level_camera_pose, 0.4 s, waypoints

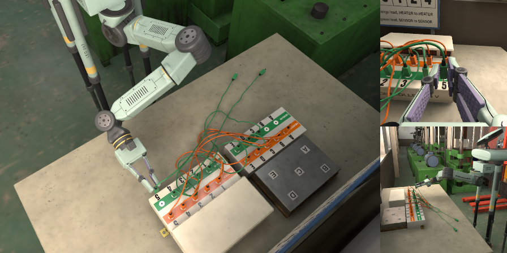R -106 885 324, 59 27 -76, -78 -4 -63, 13. Base. Camera 1009, 1 86 52, 100 -1 0
R473721331559527424422496437013 B500500500

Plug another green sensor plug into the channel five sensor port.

R477724325558521422420500440000
